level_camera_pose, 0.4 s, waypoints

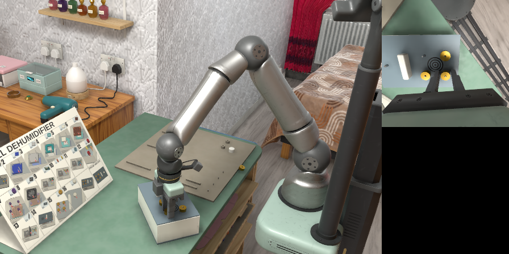R -30 825 996, 0 100 0, 45 0 -89, 29. Base. Camera 921, 2 47 88, 100 -5 0
R493706499500600500545500411029 B500500500

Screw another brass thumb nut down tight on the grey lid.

R492706499500600500552500415029
